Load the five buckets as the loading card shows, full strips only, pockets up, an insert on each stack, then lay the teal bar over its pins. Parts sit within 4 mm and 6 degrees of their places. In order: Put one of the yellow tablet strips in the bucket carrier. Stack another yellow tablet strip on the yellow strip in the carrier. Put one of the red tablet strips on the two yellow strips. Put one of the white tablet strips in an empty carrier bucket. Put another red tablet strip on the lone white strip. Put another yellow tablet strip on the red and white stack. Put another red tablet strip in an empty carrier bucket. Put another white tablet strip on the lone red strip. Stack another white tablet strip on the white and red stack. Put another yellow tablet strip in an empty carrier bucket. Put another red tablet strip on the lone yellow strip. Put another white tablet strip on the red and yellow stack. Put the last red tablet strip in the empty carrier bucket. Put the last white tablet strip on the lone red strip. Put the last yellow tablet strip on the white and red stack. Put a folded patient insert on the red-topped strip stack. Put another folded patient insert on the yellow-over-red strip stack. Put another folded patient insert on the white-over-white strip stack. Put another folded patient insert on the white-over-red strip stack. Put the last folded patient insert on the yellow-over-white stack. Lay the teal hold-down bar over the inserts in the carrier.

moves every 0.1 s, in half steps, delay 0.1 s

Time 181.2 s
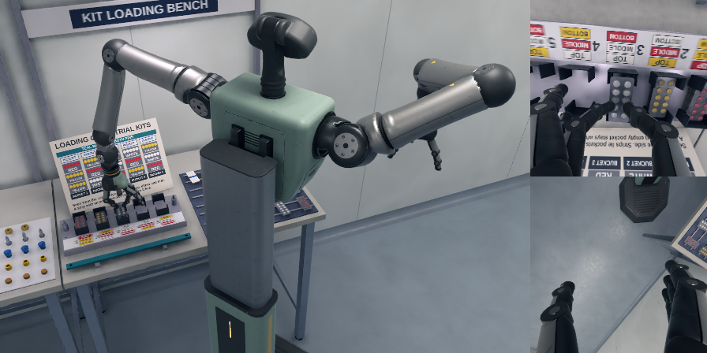C537 R623728577500600500417500556126t500425645i523574647m500574647r477574647e631629507 L366807611502600501407502463010t500515645i523422644m500487647r477422645e386663624

hold
hold
hold
L499510498
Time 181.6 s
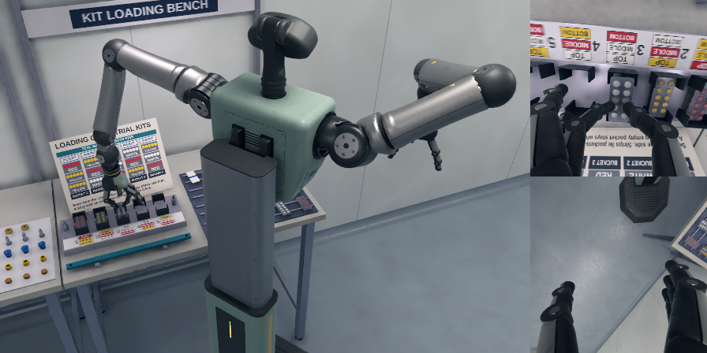C537 R623728576500600500417500556126t500425645i523574647m500574647r477574647e631629507 L366807611502600501407502463010t500515645i523422644m500487647r477422645e386663624

L501520498
L502524499
L501520498
L501512498
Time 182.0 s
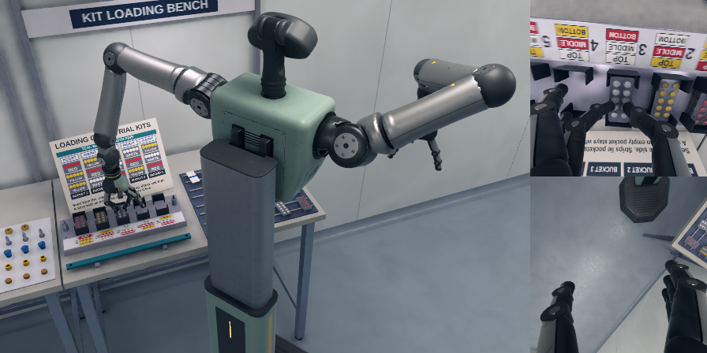C537 R623728577500600500417500556126t500425645i523574647m500574647r477574647e631629507 L366811611502600501407502463010t500515645i523422644m500487647r477422645e386668625

hold
hold
Lt500487494
Lt500491496i500494498m500515493r500494497
L499496496t500500498i500487493m500502497r500486492
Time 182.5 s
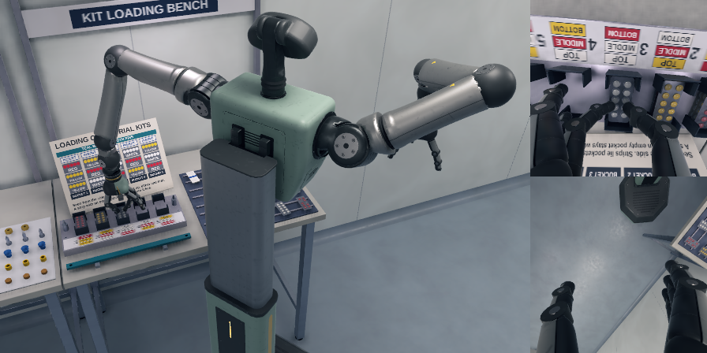C537 R623728576500600500417500556126t500425645i523574647m500574647r477574647e631629507 L366812611502600501407502463010t500515645i523420644m500487647r477421645e386668625

L499492496t500506499i500482489m500493499r500480487
L499474496t500507500i500484489m500491500r500484489
L507456498t500503501i500489492m500495501r500488491
L537454509t500503501i500492494m500496501
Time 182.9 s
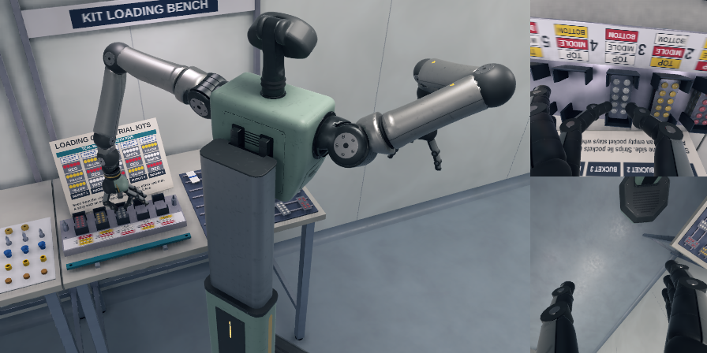C537 R623728577500600500417500556126t500425645i523574647m500574647r477574647e631629507 L367807611502600501407502463022t500520645i523402633m500481646r477401632e386663624

L571464521t500502500
L590480526t500502500r500499499
L600492529e502478492
L602498530498500499500e500492494
